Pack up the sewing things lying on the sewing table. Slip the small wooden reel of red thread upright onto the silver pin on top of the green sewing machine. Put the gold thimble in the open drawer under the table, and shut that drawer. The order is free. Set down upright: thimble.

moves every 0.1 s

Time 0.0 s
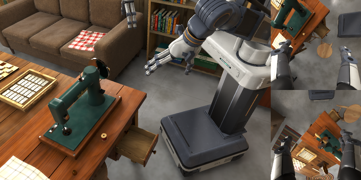C543 R490607486500600500531500405126t500425646i512574647m488574647e512555495 L527606390470592524594525522126t500575645i512426647m488426647e563560390

R501499501 L501499501
R501500501 L501500501
R501504500e500505500 L501504501e500505500
R501509500e500510500 L501508500e500510500
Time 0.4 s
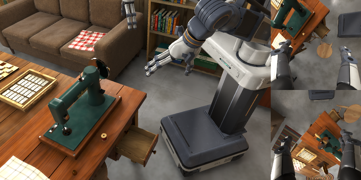C543 R491608486500600500531500405126t500425646i512574647m488574647e512556495 L527608390470592524594525522126t500575645i512426647m488426647e563561390

R501513501e500515500 L501513500e499515499
R501517501e500518500 L501517501e500519500
R500521501e500522500 L501521501e500522500
R501526500e500526500 L501526501e501526501
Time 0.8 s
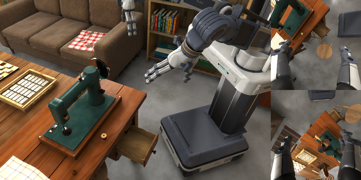C543 R491616486500600500531500405126t500425646i512574647m488574647e512564495 L527615390470592524594525522126t500575645i512426647m488426647e563569390

R501524500e500525500 L500524500e500525500
R501522500e500523500 L500521500e500523500
R501522501e500523500 L501521501e500523500
R501521501e500522500 L501521501e501522501
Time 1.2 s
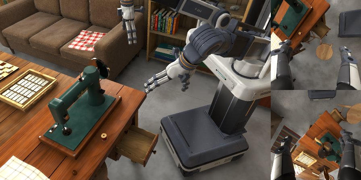C543 R491628486500600500531500405126t500425646i512574647m488574647e512575495 L527627390470592524594525522126t500575645i512426647m488426647e563580390

R501520501e500521500 L501521500e500522500
R501517501e500518500 L501517500e500519500
R501518500e500519500 L501517501e500519500
R501518500e500519500 L501518501e500520500
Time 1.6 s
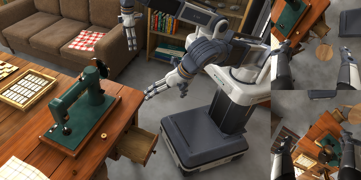C543 R491637486500600500531500405126t500425646i512574647m488574647e512584495 L527636390470592524594525522126t500575645i512426647m488426647e563589390

R501518501e500519500 L501518501e500520501
R501519501e500520500 L501519500e500521500
R500521501e500522500 L500521500e500523500
R500521500e500522500 L500521500e500523500
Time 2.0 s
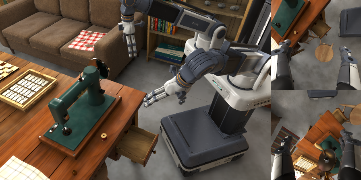C543 R491645486500600500531500405126t500425646i512574647m488574647e512593495 L527644390470592524594525522126t500575645i512426647m488426647e563598390

R501522500e500523500 L501522501e500523501
R501522500e501523500 L501521501e501523501
R501521501e500522500 L501521501e501522501
R501520501e500521500 L501520501e500522500
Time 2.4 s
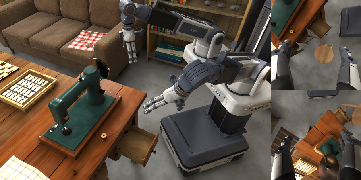C543 R491655486500600500531500405126t500425646i512574647m488574647e512603495 L527654390470592524594525522126t500575645i512426647m488426647e563608390

R501518501e500520500 L501519500e500520500
R500519500e500520500 L501519500e500520500
R500519500e500520500 L501518500e500520500
R501515501e500517500 L500514501e500517500
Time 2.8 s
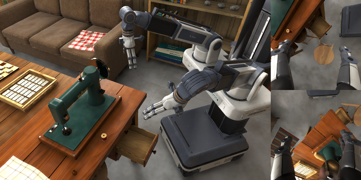C543 R490664486500600500531500405126t500425646i512574647m488574647e512612495 L527664390470592524594525522126t500575645i512426647m488426647e563617390

R501510501 L500510501
R501505500e500506500 L501505501e500507500
R501501500
hold
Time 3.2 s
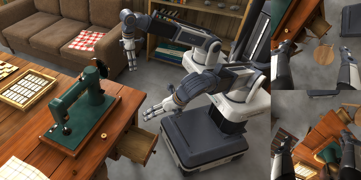C543 R491666486500600500531500405126t500425646i512574647m488574647e512615495 L527666390470592524594525522126t500575645i512426647m488426647e563620390

hold
hold
L497501500501498501500t500497500i500504500m500504500
L493503501502495502500t500491500i500509500m500509500
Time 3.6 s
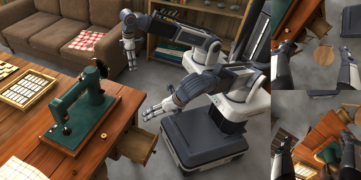C543 R491666486500600500531500405126t500425646i512574647m488574647e512615495 L526666390468592524594526524126t500574646i512428647m488428647e563620390

L487506501504492503500t500488500i500512500m500512500
L481509501505490504500t500489500i500511500m500511500
L476511501506487504500t500492500i500511500m500511500
L474513502507485505500t500493500i500511500m500511500
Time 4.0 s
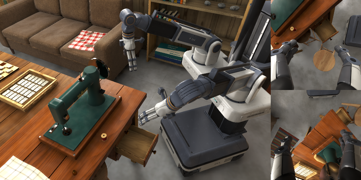C543 R491667486500600500531500405126t500425646i512574647m488574647e512615495 L516671391460588525587528542102t500561646i512442647m488442647e560625390

L473513502507484506500t500494500i500511500m500511500
L472514502507484506500t500494500i500511500m500511500
L471514502507485507500t500494500i500511500m500511500
L471514502507485507500t500493500i500511500m500511500
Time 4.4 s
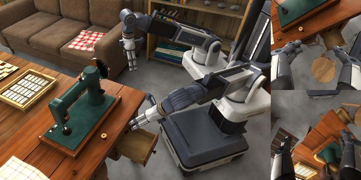C543 R491667486500600500531500405126t500425646i512574647m488574647e512615495 L503677391446581524572529563081t500553646i512455647m488455647e556634391

L470514503507485507500t500492500i500512500m500512500
L469515503506485507500t500491500i500510500m500510500
L468515502506484507500t500491500i500505500m500505500
L467516503506484508500t500491500i500504500m500504500
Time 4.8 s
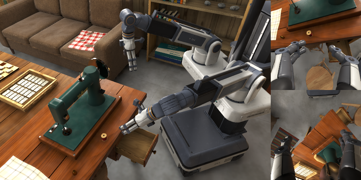C543 R491667486500600500531500405126t500425646i512574647m488574647e512615495 L489684392434573518552528581062t500543646i512465647m488465647e551643394

L467516503506485508500t500491500
L467516503505485508500t500497499i500505499m500505499
L470515502504486508500t500487498i500512498m500512498
L474512502503489507500t500498500i500502500m500502500
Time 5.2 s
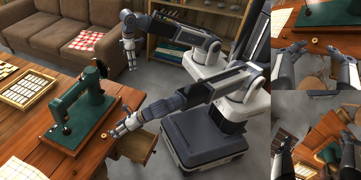C543 R491667486500600500531500405126t500425646i512574647m488574647e512615495 L475692393424564508531525592045t500534645i512472646m488472646e544654399

L482508502502492505500t500488498i500506499m500506499
L488505502501495503500t500502501i500494501m500494501
L494502501501497502500
L497501500t500505501
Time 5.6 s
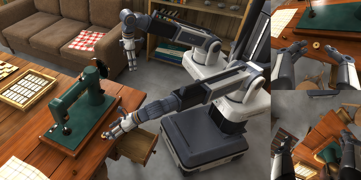C543 R491667486500600500531500405126t500425646i512574647m488574647e512615495 L469694393421561504523524594047t500533646i512469647m488469647e540658402

L499500500500499501500
L499499501
hold
hold
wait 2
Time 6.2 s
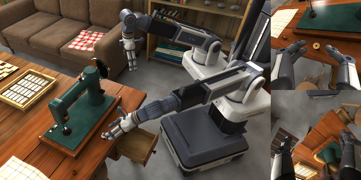C543 R491667486500600500531500405126t500425646i512574647m488574647e512615495 L469694393420560503523525594050t500534646i512468647m488468647e540659402

hold
L502497500
hold
hold
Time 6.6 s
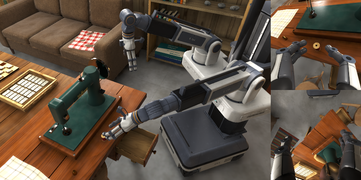C543 R491667486500600500531500405126t500425646i512574647m488574647e512615495 L469694393420560503523525594050t500534646i512468647m488468647e540659402

hold
L495503501t500499500i500501500m500501500
L490507501
L487512501t500496499i500503499m500503499
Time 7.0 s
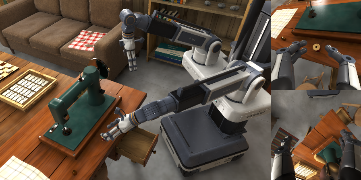C543 R491667486500600500531500405126t500425646i512574647m488574647e512615495 L466696393420560503523525594049t500534646i512468647m488468647e538660402

L487515501t500497500i500502500m500502500
L491515501t500496500i500503500m500503500
L496513501t500500501i500499500m500499500
L499506501i500500501m500500501
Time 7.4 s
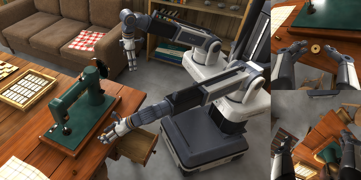C543 R491667486500600500531500405126t500425646i512574647m488574647e512615495 L463702393420560503523525594043t500530646i512470646m488470646e534666402

L501501501t500501500i500499500m500499500
hold
Lt500490500i500509500m500509500
Lt500487500i500512500m500512500
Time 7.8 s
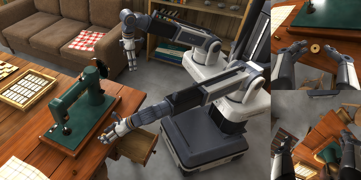C543 R491667486500600500531500405126t500425646i512574647m488574647e512615495 L463703393420560503523525594038t500527646i512473647m488473647e534666402

Lt500487500i500512500m500512500
Lt500494500i500511500m500511500
Lt500494500i500506500m500506500
Lt500498500i500502500m500502500
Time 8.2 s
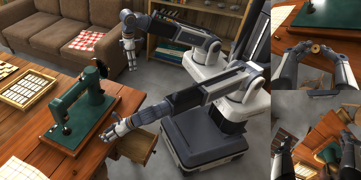C543 R491667486500600500531500405126t500425646i512574647m488574647e512615495 L463703393420560503523525594018t500518646i512484647m488483647e534666402

Lt500495498i500501499m500502499
Lt500493497i500503498m500505498
Lt500491496i500505498m500507497
Lt500493497m500508497
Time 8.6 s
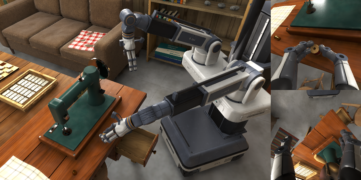C543 R491667486500600500531500405126t500425646i512574647m488574647e512615495 L463703393420560503523525594013t500515645i512487645m488482647e534666402

L501495500t500493498i500504499m500509497
L502489500
L503482500
L504476500m500510497
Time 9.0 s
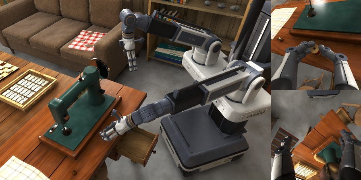C543 R491667486500600500531500405126t500425646i512574647m488574647e512615495 L463698393420560503523525594011t500514645i512490645m488482647e535663402

L504476500
L504482500
L503488500
L502492501
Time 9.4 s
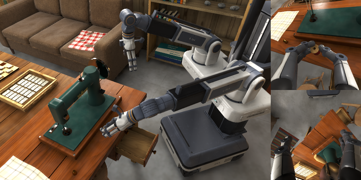C543 R491667486500600500531500405126t500425646i512574647m488574647e512615495 L465691393420560503523525594011t500514645i512490645m488483647e536657402

L501494501
hold
hold
L501498500
hold
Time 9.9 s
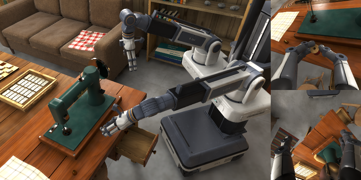C543 R491667486500600500531500405126t500425646i512574647m488574647e512615495 L465690393420560503523525594011t500514645i512490645m488483647e536656402

hold
hold
L500492504
L498484508500499500500
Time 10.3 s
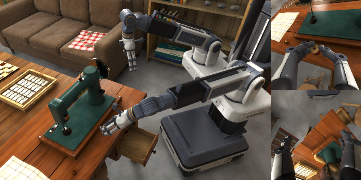C543 R491667486500600500531500405126t500425646i512574647m488574647e512615495 L464689394420560503523525594011t500514645i512490645m488483647e536655403

L497473514
L496464518501499499500
L495457522
L494453525500499500500
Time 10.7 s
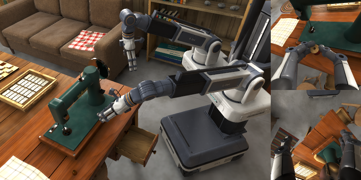C543 R491667486500600500531500405126t500425646i512574647m488574647e512615495 L462673402421561502521524595011t500514645i512490645m488483647e534643409

L494451526
L493451526
L492452526499500500500
L491453527
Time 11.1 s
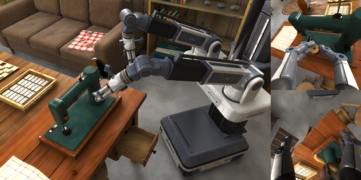C543 R491667486500600500531500405126t500425646i512574647m488574647e512615495 L459655412421561501521525595011t500514645i512490645m488483647e530626418

L489453528498500500500
L488454529498501501500
L485456530498501501500
L483460531497501501500
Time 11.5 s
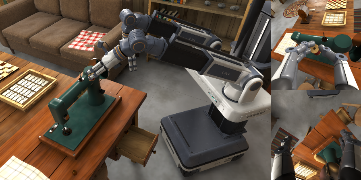C543 R491667486500600500531500405126t500425646i512574647m488574647e512615495 L452633426421561500521528594011t500514645i512490645m488483647e524609429

L479468528497501501500
L476477522498501501500
L478488513
L483497505
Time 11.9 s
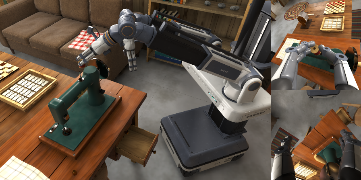C543 R491667486500600500531500405126t500425646i512574647m488574647e512615495 L443626434420561499522530593011t500514645i512490645m488483647e514600437

L490501500
L495500500
L498500500
L499499500
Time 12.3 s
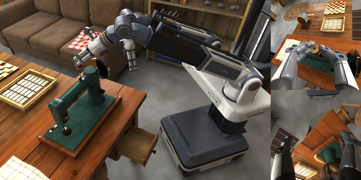C543 R491667486500600500531500405126t500425646i512574647m488574647e512615495 L440626434420560499522530593011t500514645i512490645m488483647e511601437

L500499500
hold
hold
hold
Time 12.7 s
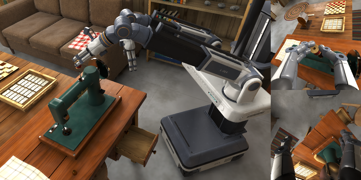C543 R491667486500600500531500405126t500425646i512574647m488574647e512615495 L439626434420560499522530593011t500514645i512490645m488483647e511601437

L500502501i500501500m500511496
L499506501499500500500
L499507501
L500506501
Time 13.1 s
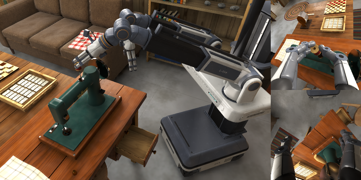C543 R491667486500600500531500405126t500425646i512574647m488574647e512615495 L439629434420560499522531592011t500515645i512491644m488483647e510603437

L501504501
L501501501
L501500501
hold
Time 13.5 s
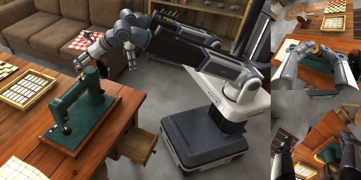C543 R491667486500600500531500405126t500425646i512574647m488574647e512615495 L439631434420560499522531592011t500515645i512491644m488483647e510605438

hold
L501499500
hold
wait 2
L502500500
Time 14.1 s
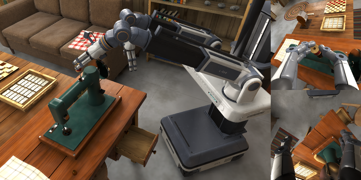C543 R491667486500600500531500405126t500425646i512574647m488574647e512615495 L439631434420560499522531592011t500515645i512491644m488483647e510605438

L502501500
L501502500
L501503500
L501504500
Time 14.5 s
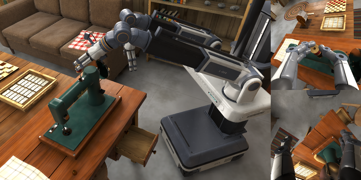C543 R491667486500600500531500405126t500425646i512574647m488574647e512615495 L439633434420560499522531592011t500515645i512491644m488483647e510606438

L501504500
L501506501
L502508501
L502511500
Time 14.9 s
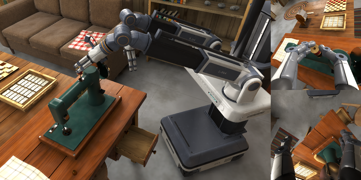C543 R491667486500600500531500405126t500425646i512574647m488574647e512615495 L439636434420560499522531592011t500515645i512491644m488483647e510609438

L501512500
L501513500
L501512501
L501507500
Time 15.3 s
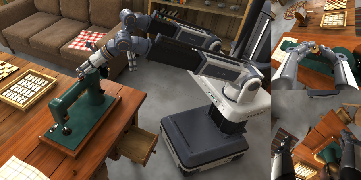C543 R491667486500600500531500405126t500425646i512574647m488574647e512615495 L439642434420560499522531592011t500515645i512491644m488483647e511615438

L501503500
L501501500500500499500
hold
hold
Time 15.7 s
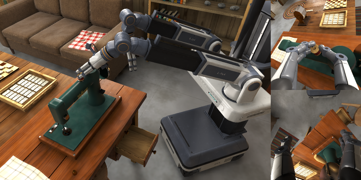C543 R491667486500600500531500405126t500425646i512574647m488574647e512615495 L439643434421561499522531592011t500515645i512491645m488483647e510615438

hold
Lt500497499m500505498
Lt500501500m500501500
Lt500502500i500498500m500498500
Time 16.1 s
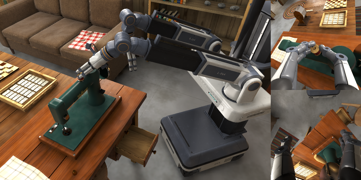C543 R491667486500600500531500405126t500425646i512574647m488574647e512615495 L439643434421561499522531592012t500516646i512491645m488482647e510615438

Lt500503500i500497500m500497500
Lt500503500i500495500m500496500
Lt500508500i500490501m500492500
Lt500510500i500486502m500492500
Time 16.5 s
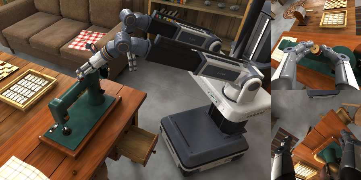C543 R491667486500600500531500405126t500425646i512574647m488574647e512615495 L439643434421561499522531592020t500520646i512486645m488478647e510615438

Li500488502m500495500
Li500491501
hold
hold
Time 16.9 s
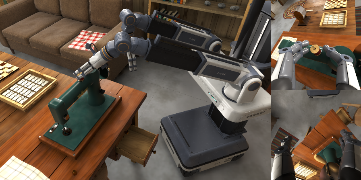C543 R491667486500600500531500405126t500425646i512574647m488574647e512615495 L439643434421561499522531592038t500528646i512473646m488473647e510615438

hold
hold
hold
L508494500
L515490499
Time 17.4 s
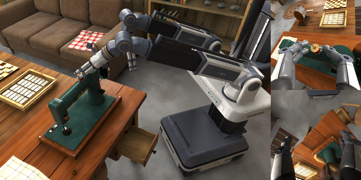C543 R491667486500600500531500405126t500425646i512574647m488574647e512615495 L441642434421561499522531592038t500528646i512473646m488473647e511615438

L524487494501499500500
L530488485502498500500t500499500i500501500m500501500
L528498470504496499500
L520510458505494499500
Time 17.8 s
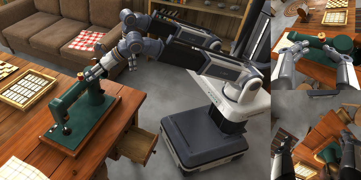C543 R491667486500600499531500405126t500425646i512574647m488574647e512615495 L451640427421561498519528594037t500527646i512474646m488474647e522613432

L512520452505493500500
L506525453505493500500
L502529455504493500500
L498530456503493501500
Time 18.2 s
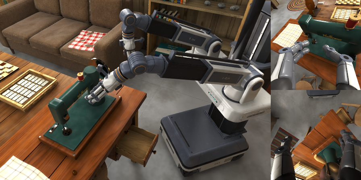C543 R491667486500600499531500405126t500425646i512574647m488574647e512615495 L454652404422562494508520598036t500527646i512474646m488474647e524622417

L496532458503493502500
L494533459502494502500
L493534459501494503500
L492535460500494503500
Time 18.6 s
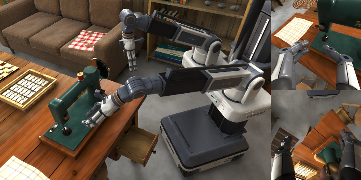C543 R491667486500600499531500405126t500425646i512574647m488574647e512615495 L450668386420559488498517598036t500527646i512474646m488474647e522635404

L492535461499495503500
L491535461499496503500
L490535462499496504500
L490535463498496504500
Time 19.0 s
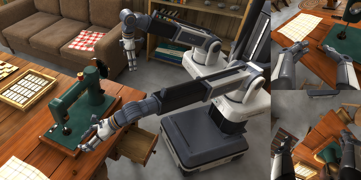C543 R491667486500600499531500405126t500425646i512574647m488574647e512615495 L446684369418555483491518598036t500527646i512474646m488474647e519651392

L491532465498496503500
L492528470498496503500
L494521478498497503500
L497514485
